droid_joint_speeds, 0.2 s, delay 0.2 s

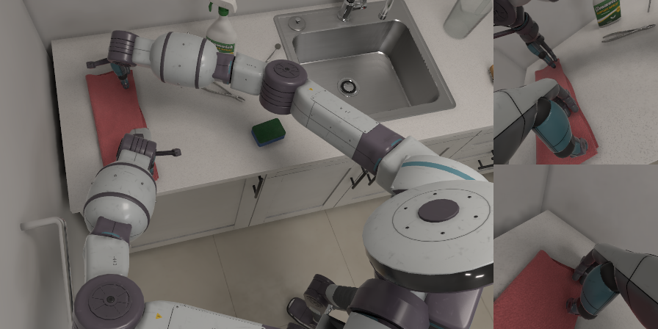R joints 97 19 -70 43 44 -78 67, 1003 -249 29, -11 10 -99, 72 -68 -15, 41, tips 21 28 153, 29 89 155, 6 89 155. L joints 121 23 -119 90 83 -38 30, 768 -46 29, -9 9 -99, -73 68 13, 61, tips 21 -18 153, 30 -99 155, 5 -99 154. Torso joints 489. Camera 322 365 1300, 13 -40 -91, -86 -50 10

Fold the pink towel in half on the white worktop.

[0.06, 0.02, 0.01, 0.09, -0.04, -0.08, 0.03, 0.55, 0.000, 0.000, 0.000, 0.001, 0.005, 0.000, 0.000, 0.006, 0.000, 0.10, 0.08, 0.05, 0.12, 0.04, -0.09, 0.00, 0.48, 0.000, 0.000, 0.000, 0.000, 0.000, 0.000, 0.000, 0.000, 0.000, 0.001]
